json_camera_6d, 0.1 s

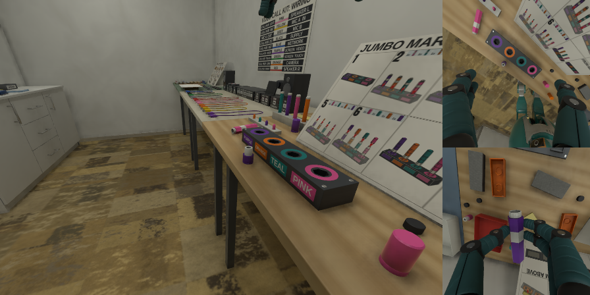R 501 51 -117, 5 95 31, -53 -23 82, 19, tips 0 -18 145, 12 17 146, -12 17 146. L 145 -249 304, 0 91 41, 79 25 -56, 126, tips 0 75 145, 12 -74 147, -12 -74 147. Base. Head 38 24. Camera 207, 0 -91 -40
{"right": {"position": [0.501, 0.051, -0.117], "rotation": [-0.849, 0.204, -0.488, -0.526, -0.233, 0.818], "gripper": 0.019, "thumb": [0.000, -0.018, 0.145], "index": [0.012, 0.017, 0.146], "middle": [-0.012, 0.017, 0.146]}, "left": {"position": [0.145, -0.249, 0.304], "rotation": [0.615, -0.321, 0.720, 0.788, 0.248, -0.563], "gripper": 0.126, "thumb": [0.000, 0.075, 0.145], "index": [0.012, -0.074, 0.147], "middle": [-0.012, -0.074, 0.147]}, "base": [0.000, 0.000, 0.000], "head": [0.663, 0.416]}

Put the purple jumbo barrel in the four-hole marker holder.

{"right": {"position": [0.501, 0.052, -0.118], "rotation": [-0.849, 0.205, -0.487, -0.526, -0.233, 0.818], "gripper": 0.004, "thumb": [0.000, -0.012, 0.142], "index": [0.012, 0.011, 0.144], "middle": [-0.012, 0.011, 0.144]}, "left": {"position": [0.145, -0.249, 0.303], "rotation": [0.615, -0.322, 0.720, 0.788, 0.248, -0.563], "gripper": 0.126, "thumb": [0.000, 0.075, 0.145], "index": [0.012, -0.074, 0.147], "middle": [-0.012, -0.074, 0.147]}, "base": [0.009, 0.031, 0.001], "head": [0.662, 0.414]}
